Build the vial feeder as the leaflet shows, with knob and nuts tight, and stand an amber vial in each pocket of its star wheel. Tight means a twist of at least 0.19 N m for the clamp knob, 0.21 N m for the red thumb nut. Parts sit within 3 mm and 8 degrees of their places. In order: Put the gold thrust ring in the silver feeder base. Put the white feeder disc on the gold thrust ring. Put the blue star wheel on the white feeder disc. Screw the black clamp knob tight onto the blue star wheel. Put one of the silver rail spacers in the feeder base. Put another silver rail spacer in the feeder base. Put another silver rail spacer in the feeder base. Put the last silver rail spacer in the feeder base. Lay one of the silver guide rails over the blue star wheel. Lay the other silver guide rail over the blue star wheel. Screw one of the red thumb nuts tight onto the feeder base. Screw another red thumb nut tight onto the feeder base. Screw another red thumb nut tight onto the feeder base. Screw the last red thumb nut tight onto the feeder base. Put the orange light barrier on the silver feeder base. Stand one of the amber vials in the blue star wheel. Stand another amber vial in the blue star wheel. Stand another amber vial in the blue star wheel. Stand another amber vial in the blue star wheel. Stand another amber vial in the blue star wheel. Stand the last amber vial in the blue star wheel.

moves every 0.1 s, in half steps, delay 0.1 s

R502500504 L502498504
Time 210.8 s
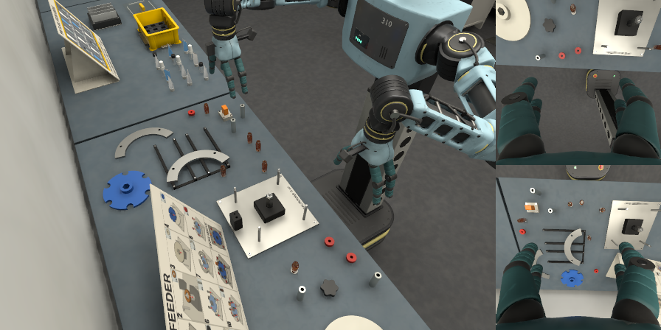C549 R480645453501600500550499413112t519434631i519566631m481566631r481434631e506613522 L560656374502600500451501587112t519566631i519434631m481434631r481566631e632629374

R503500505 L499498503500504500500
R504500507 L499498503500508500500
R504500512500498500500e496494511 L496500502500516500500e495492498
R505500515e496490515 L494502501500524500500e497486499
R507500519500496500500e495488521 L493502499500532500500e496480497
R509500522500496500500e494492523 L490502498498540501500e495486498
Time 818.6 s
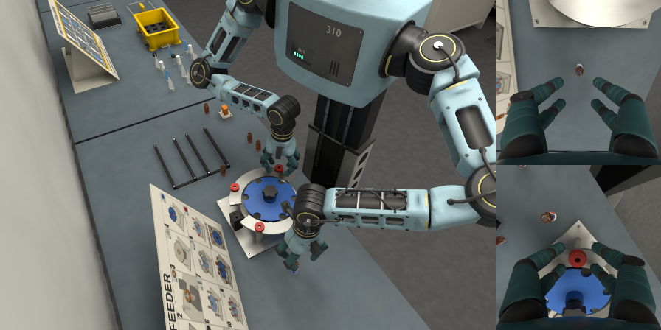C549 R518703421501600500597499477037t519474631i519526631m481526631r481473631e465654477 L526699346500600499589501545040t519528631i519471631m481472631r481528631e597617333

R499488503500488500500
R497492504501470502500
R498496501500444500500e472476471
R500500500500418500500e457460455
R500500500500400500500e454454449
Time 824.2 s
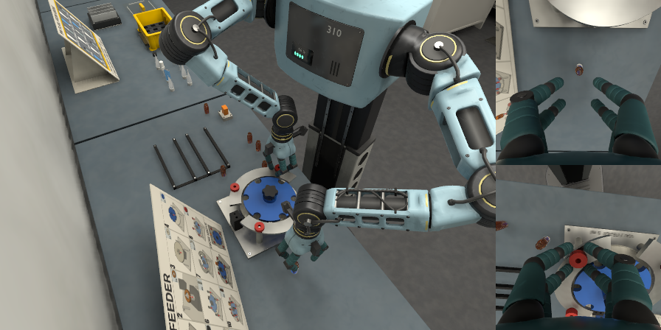C549 R517704421501600500550499414012t519486631i519515631m481515631r481484631e462596426 L526699346500600499589501545040t519528631i519471631m481472631r481528631e598617333

R500500504500614500500t500505500i500495500m500495500r500504500
R502500504500616500500t500505500i500495500m500495500r500504500
R502500504500616500500t500505500i500495500m500500499r500504500
R500500504498616501500t500504500i500495500m500501500r500504500
R500500504498616501500i500501500r500504500
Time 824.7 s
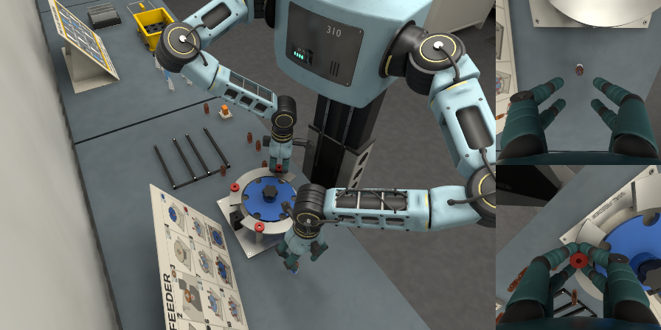C549 R517703422501600499476500403000t519493631i519508631m481512632r481490631e456605432 L526699346500600499589501545040t519528631i519471631m481472631r481528631e598617333

R499500503498616501500t500502499i500498499m500496499r500501500
R499500503500616500500t500505498i500493497m500491497r500505498
R498500501500616500500t500508496i500487494m500486494r500509495
R499500503500616500500t500509495i500485493m500485493r500512494
R499498503500616500500
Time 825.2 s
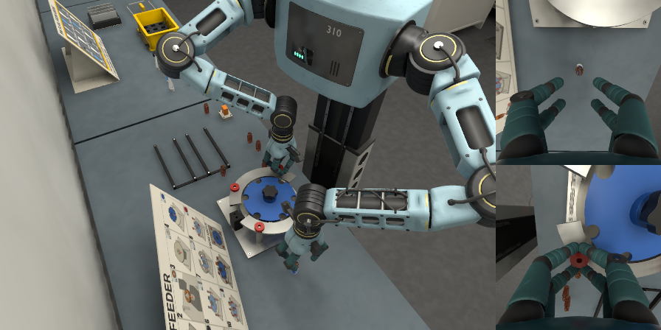C549 R518704423500600499414500449000t519496631i519506631m481508630r481493630e452615439 L526699346500600499589501545040t519528631i519471631m481472631r481528631e598617333

R500498504500616500500m500489495
R500496504498616501500
R501498506498616501500e497538533
R500498504498616501500t499506498e499538534
R500498504500614500500
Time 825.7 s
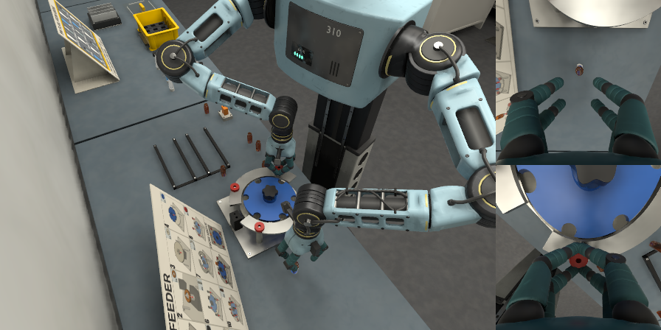C549 R519704423499600499402499518000t520497629i519504630m481507630r481494630e450624447 L526699346500600499589501545040t519528631i519471631m481472631r481528631e598617333

R500498504500614500500
R502498504500616500500t499507497
R502498504500616500500
R500498504500616500500
R500498504500616500500
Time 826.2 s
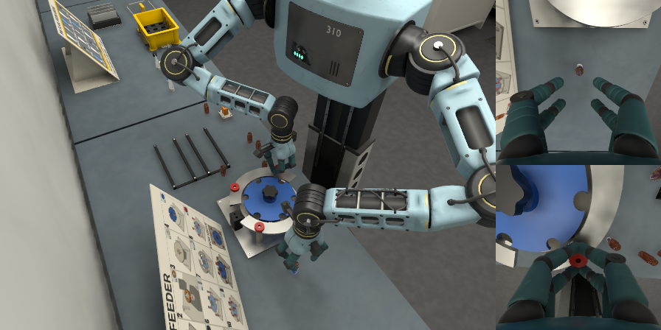C549 R520704422499600500449499586000t519496630i519504630m481507630r481494630e451632454 L526699346500600499589501545040t519528631i519471631m481472631r481528631e598617333

R500498504500616500500
R500498504500616500500
R501498506500616500500
R503498505500616500500
R502498504498616501500
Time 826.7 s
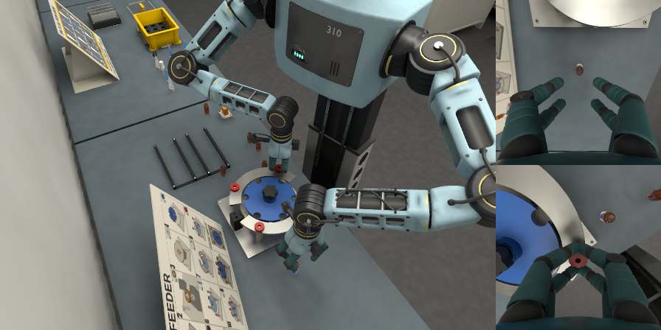C549 R520704421500600501518499598000t519496631i519504630m481506630r481494630e454640462 L526699346500600499589501545040t519528631i519471631m481472631r481528631e598617333

R500498504498616501500
R500496504498616501500e523532533
R502496504500616500500
R502496504500614500500e522524525
R502498504500616500500e516518519
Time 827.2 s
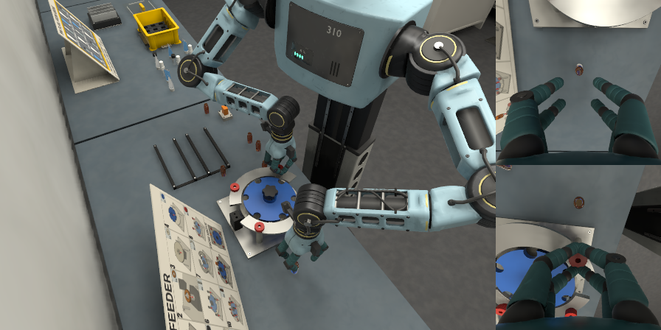C549 R519704421500600501587499550000t519496631i519504630m481505629r481494629e458648469 L526699346500600499589501545040t519528631i519471631m481472631r481528631e598617333

R502498504498616501500e519518520
R502498504498610501500e522520522
R502498504500580500500
R502498504500546500500
hold
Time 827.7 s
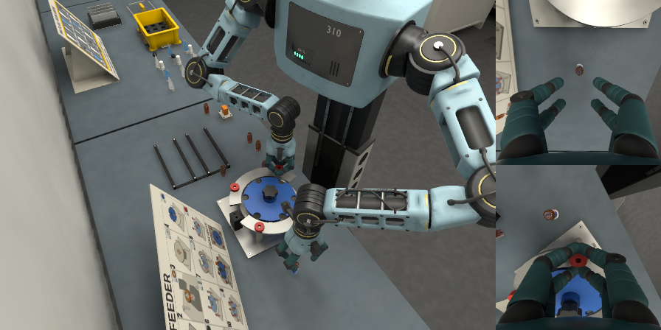C549 R518704420501600501598500482000t519496630i519504630m481505629r481495629e463652474 L526699346500600499589501545040t519528631i519471631m481472631r481528631e598617333

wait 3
Rm500492496r500508496
Rt499500499i500497498m500499499r500501499
Rt499485501i500513501m500513502r500487502
Rt499477501i500524501m500523502r500477502
Rt499478501i500526501m500524502r500476501
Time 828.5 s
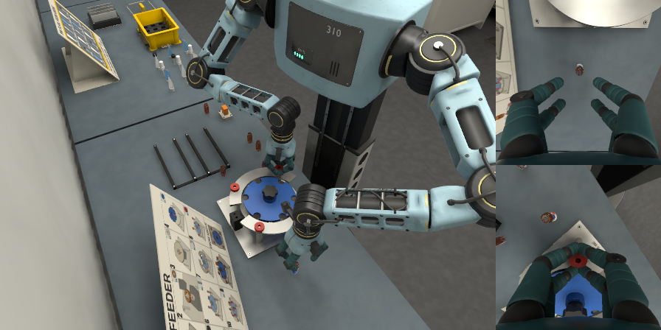C549 R518704420501600501597500477000t519494630i519505630m481507629r481493630e464652474 L526699346500600499589501545040t519528631i519471631m481472631r481528631e598617333

Rt500484499i500520500m500519500r500480500
Rt500493500i500509500m500508500r500492500
Ri500502500m500502500r500498500
R501498502m500499500r500501500
R501494502t500501500
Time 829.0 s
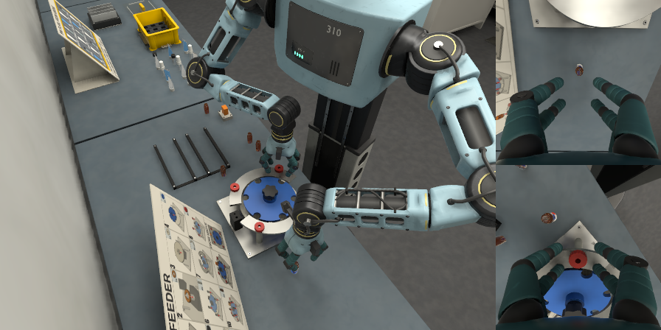C549 R518704421501600501597500478044t518470631i519530631m481530631r481470631e463652474 L526699346500600499589501545040t519528631i519471631m481472631r481528631e597617333

R500488504499498498500r500501500
R501488502499486498500
R501492502500470500500
R501496502500442500500
R501498502500416500500
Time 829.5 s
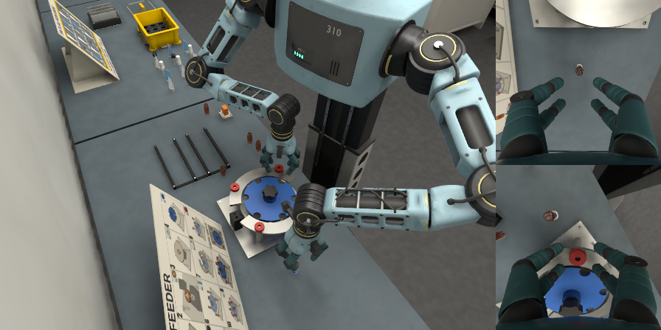C549 R518702421501600501599499486042t518471631i519529631m481529631r481471631e463652474 L526699346500600499589501545040t519528631i519471631m481472631r481528631e597617333

R501498502500396500500
R501500502500388500500
R501500502500386500500
R501500502500384500500
R498500501500384500500
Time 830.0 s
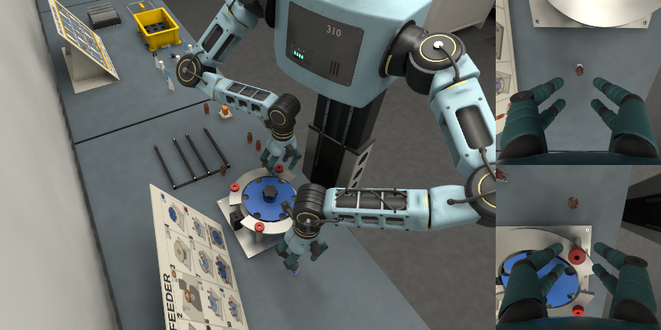C549 R519702421500600501585499553042t518471631i519529631m481529631r481471631e458646468 L526699346500600499589501545040t519528631i519471631m481472631r481528631e597617333

R498500501500384500500e473456460
R499500503500384500500e475456459
R499498503500384500500
R500498504500384500500
R502498504502384499500
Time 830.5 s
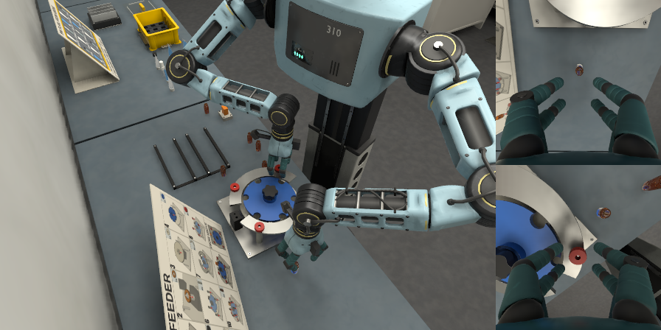C549 R520702421499600501521500598042t518471631i519529631m481529631r481471631e453639460 L526699346500600499589501545040t519528631i519471631m481472631r481528631e597617333

R501500502500384500500
R501500502500384500500
R501498502500384500500
R501498502500384500500
R499498503502384499500
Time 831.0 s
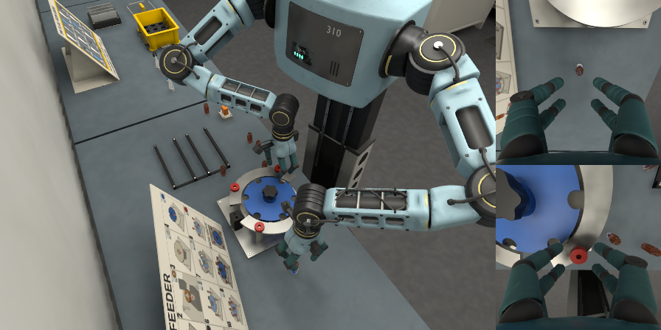C549 R520702422499600500445499584042t518471631i519529631m481529631r481471631e451631453 L526699346500600499589501545040t519528631i519471631m481472631r481528631e597617333

R499498503502384499500
R497500504500384500500e498450461
R499500503500384500500e503448461
R497500504500386500500
R499498503500386500500
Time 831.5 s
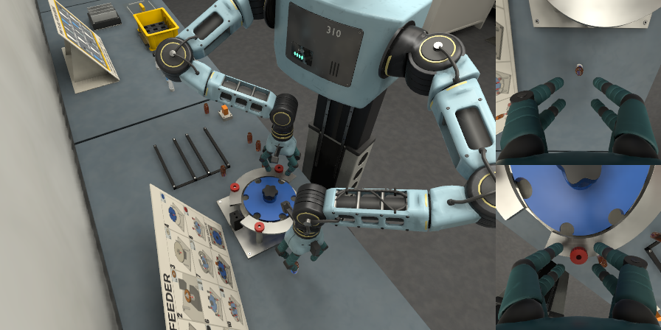C549 R519702423499600499402499520042t518471631i519529631m481529631r481471631e450622445 L526699346500600499589501546040t519528631i519471631m481472631r481528631e598617333

R499498503500384500500
R499498503500384500500
R501500502500384500500
R501500502500384500500
R501500502500384500500
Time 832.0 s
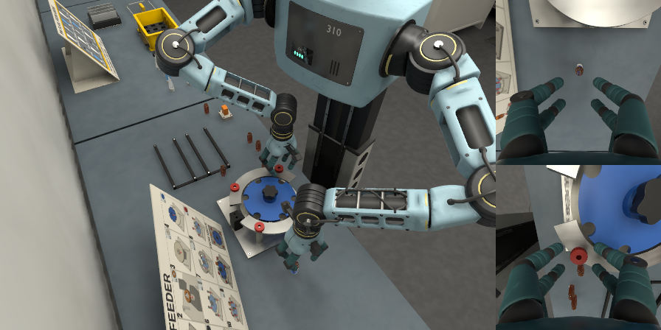C549 R518702423500600499417499445042t518471631i519529631m481529631r481471631e452612438 L526699346500600499589501545040t519528631i519471631m481472631r481528631e597617333

R500500504500384500500
R500500504502384499500
R500500504500384500500
R499498503500384500500
R499498503501384502500
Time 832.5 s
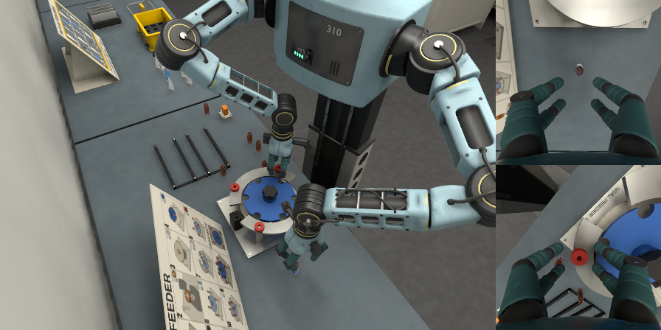C549 R517702422501600499481499402042t518471631i519529631m481529631r481471631e456603431 L526699346500600499589501545040t519528631i519471631m481472631r481528631e597617333

R498498501501384502500
R498498501501388502500
R496498497500406500500
R490500494500426500500
R487502491500450500500
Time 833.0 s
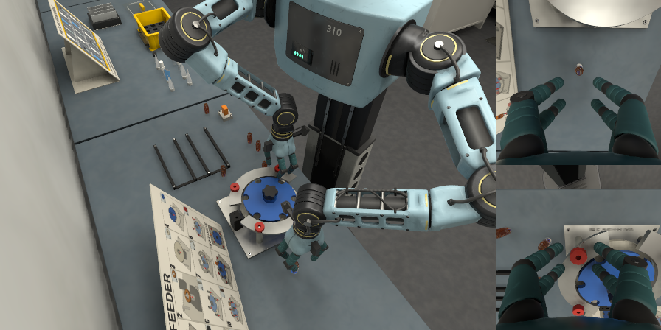C549 R517702421501600500552499415042t518471631i519529631m481529631r481471631e463594426 L526699346500600499589501545040t519528631i519471631m481472631r481528631e597617333

R483506488500468500500
R484506490500482500500
R487506493
R491506496
hold
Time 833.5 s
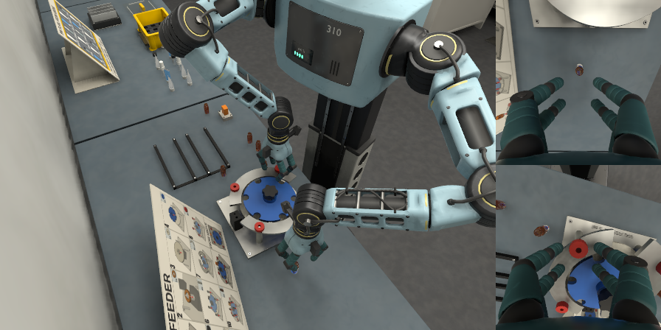C549 R514703418501600500567499426042t518471631i519529631m481529631r481471631e464591425 L526699346500600499589501545040t519528631i519471631m481472631r481528631e597617333

hold
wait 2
Rt500505500i500495500m500495500r500505500
R501500502
R500500500t500505500i500495500m500495500r500505500
Rt500505500i500495500m500495500r500505500
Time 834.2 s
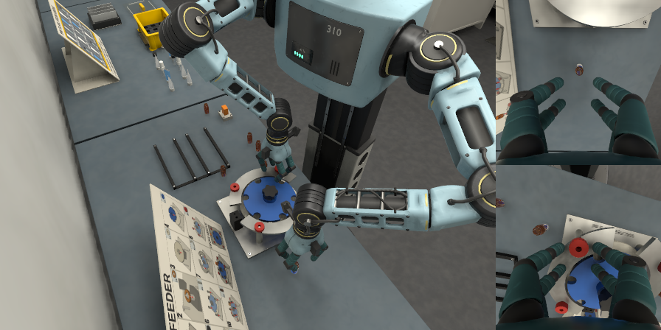C549 R514703418501600500567499426036t518474631i519527631m481527631r481473631e464591425 L526699346500600499589501545040t519528631i519471631m481472631r481528631e597617333

Rt500505500i500495500m500495500r500505500
R499500503t500505500i500495500m500495500r500505500
Rt500501500i500495500m500495500r500505500
Ri500495500m500495500r500505500
Ri500500499m500495500r500505500
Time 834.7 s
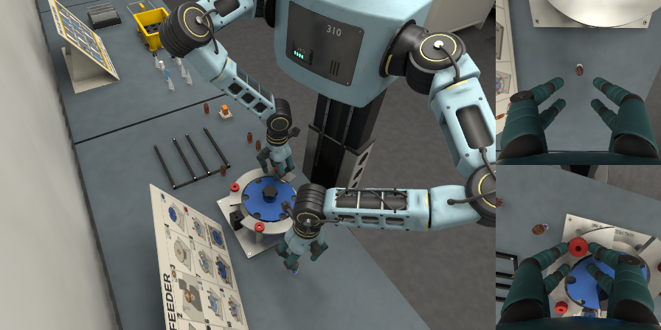C549 R514704418501600500567499426025t518479632i519521631m481520631r481480631e464591425 L526699346500600499589501545040t519528631i519471631m481472631r481528631e597617333

Rm500495500r500505500
Ri500501500m500495500r500505500
Rm500495500r500505500
Rm500495500r500505500
Rm500495500r500505500
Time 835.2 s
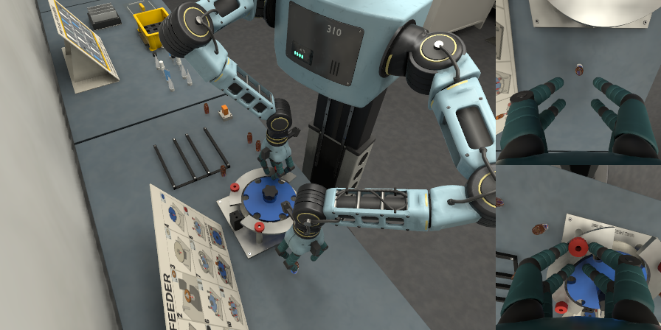C549 R514704418501600500567499426027t518479631i519522631m481513631r481487631e464591425 L526699346500600499589501546040t519528631i519471631m481472631r481528631e597617333

R500500504500510500500m500495500r500505500
R498500505500524500500m500495500r500505500
R496500509500540500500i500498500m500497500r500503500
R495498512500548500500t500507498i500490497m500493496r500507496
R495498512500552500500t500513495i500482493m500485491r500515491
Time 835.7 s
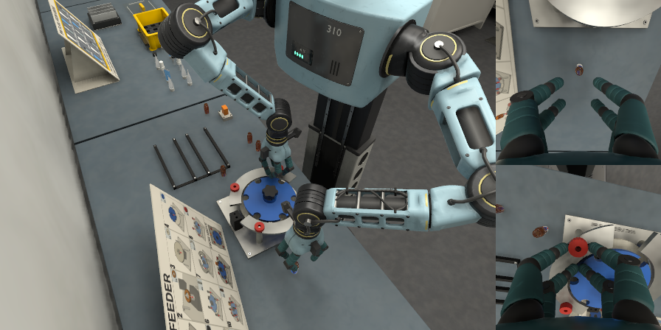C549 R514704418501600500562499422026t518479631i519522631m481507631r481493631e463592426 L526699346500600499589501545040t519528631i519471631m481472631r481528631e597617333

R497500513500554500500t500517493i500475489m500479487r500521487
R496500511500554500500t500514495r500520489
R498498510500554500500i500476490m500481489
R499498512500554500500
R499498512500554500500
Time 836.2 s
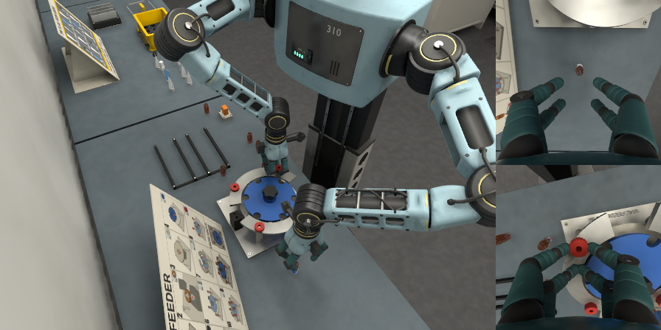C549 R513704420501600500528500404021t518482630i519519631m481505630r481495630e458596429 L526699346500600499589501545040t519528631i519471631m481472631r481528631e597617333

R499498512500554500500
R501498511500554500500
R501498511500554500500
R501498511498554501500
R501498511498554501500
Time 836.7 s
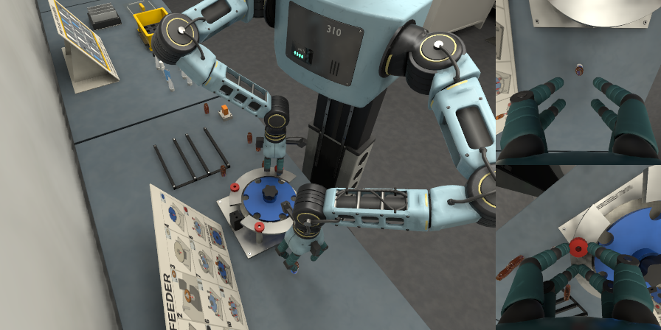C549 R513704423501600500491500400021t518482630i519519631m481505630r481495630e455601432 L526699346500600499589501545040t519528631i519471631m481472631r481528631e597617333

R501498511500554500500
R501498511499554498500
R503498510499554498500
R503498510500554500500
R505498509500554500500
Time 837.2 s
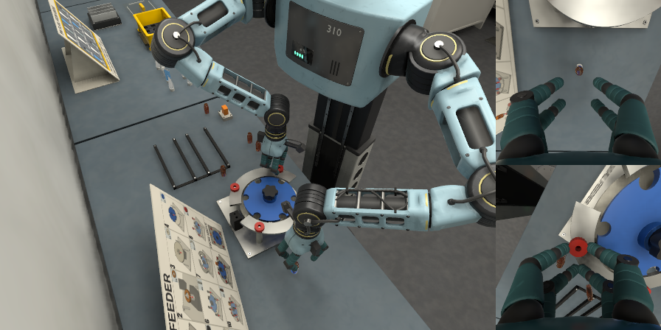C549 R513704425500600499456500410021t518481631i519519631m481505630r481495630e452605436 L526699346500600499589501545040t519528631i519471631m481472631r481528631e597617333

R506498508500554500500
R506500508498554501500
R507500510498554501500
R507500510498554501500
R507498510500554500500
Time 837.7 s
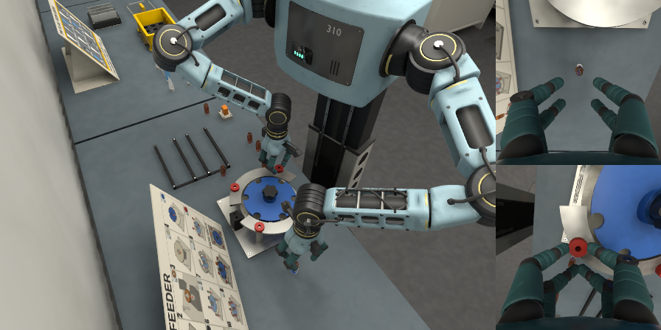C549 R515704426500600499426499432021t518481631i519519631m481505630r481495630e451611439 L526699346500600499589501545040t519528631i519471631m481472631r481528631e597617333

R509500509499554498500
R508500507499554498500
R508500507500554500500
R508500507500554500500e499522512
R509500504500554500500
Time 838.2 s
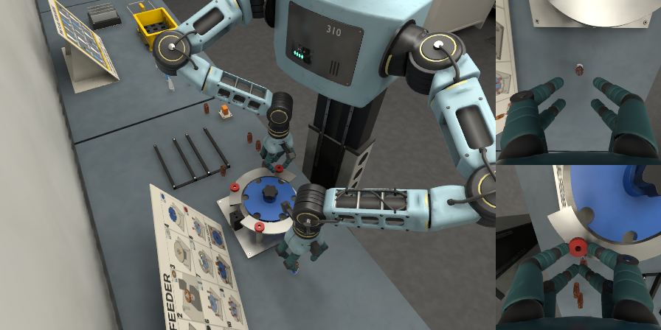C549 R516704427500600499407500464021t518481631i519519631m481505630r481495630e450616443 L526699346500600499589501545040t519528631i519471631m481472631r481528631e597617333

R509498504500554500500
R510498502500554500500
R510498502498554501500
R510498502498554501500
R510498502498554501500
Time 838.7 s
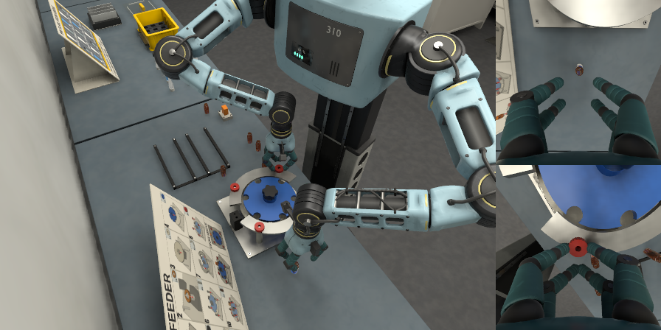C549 R518704428499600500400499496021t518481631i519519631m481505630r481495630e450621445 L526699346500600499589501545040t519528631i519471631m481472631r481528631e598617333

R510500502500554500500
R509500500500554500500
R509500500500554500500
R509498500500554500500
R509498500498552501500
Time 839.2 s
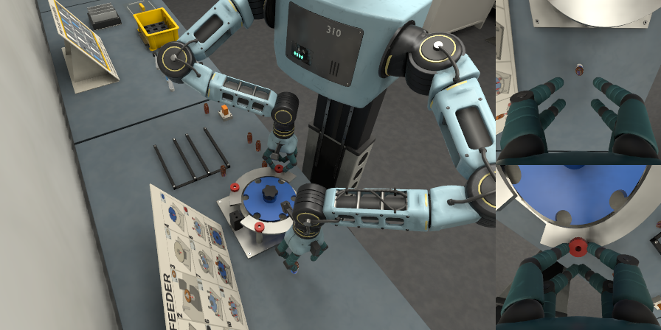C549 R521704427499600500407499536021t518481631i519519631m481505630r481495630e451626448 L526699346500600499589501545040t519528631i519471631m481472631r481528631e598617333

R508498498498552501500
R508500498498554501500
R507498496500554500500
R505498497500554500500
R505498497500554500500
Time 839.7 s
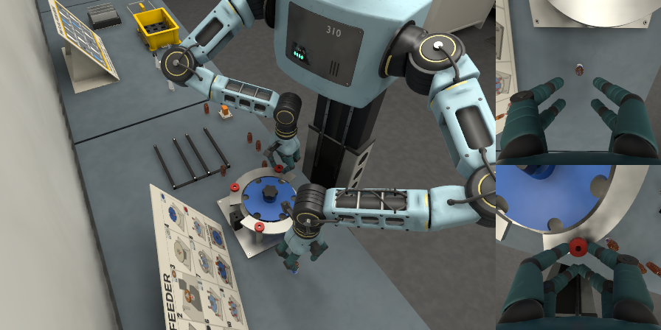C549 R523704426499600500426499567021t518481631i519519631m481505630r481495630e452631451 L526699346500600499589501545040t519528631i519471631m481472631r481528631e598617333

R507498496500554500500
R506498495498554501500
R504498496498554501500
R504498496498554501500
R504498496500554500500
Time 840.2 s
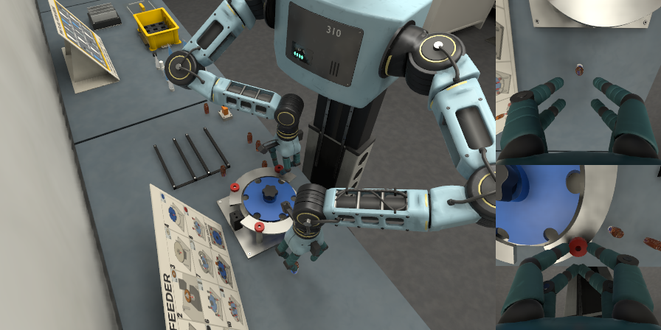C549 R524704424499600501455499589021t518481631i519519631m481505630r481495630e454636454 L526699346500600499589501545040t519528631i519471631m481472631r481528631e598617333

R504500494500554500500
R501500493500554500500
R501500493498554501500
R501498493498554501500
R501498493498554501500
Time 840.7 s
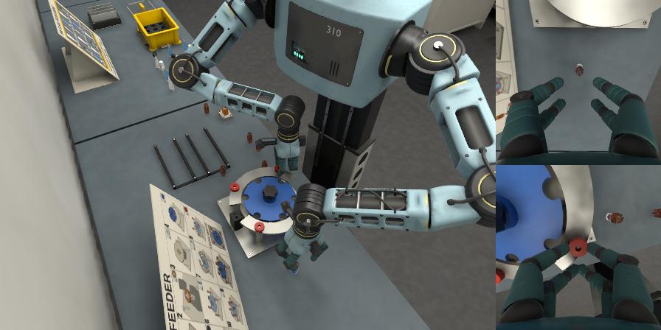C549 R524704422499600501490499600021t518481631i519519631m481505630r481495630e456640457 L526699346500600499589501545040t519528631i519471631m481472631r481528631e598617333

R500498496500554500500
R500498496500554500500
R500498496500554500500
R498498496500554500500e507512510
R498498496500554500500
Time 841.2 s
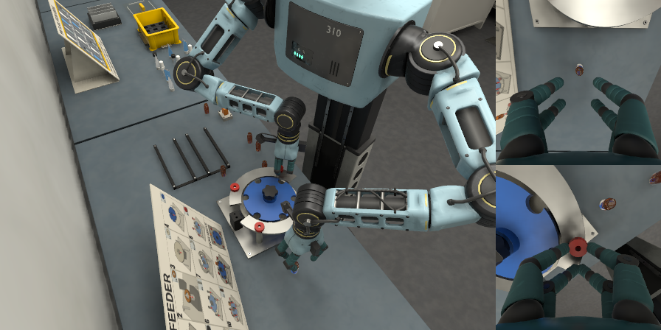C549 R524704420500600501523499597021t518481631i519519631m481505630r481495630e458644460 L526699346500600499589501545040t519528631i519471631m481472631r481528631e597617333

R496498497500554500500
R496498497500554500500
R495498498498554501500
R495498498498554501500t501515494i499478490
R495498498501554502500
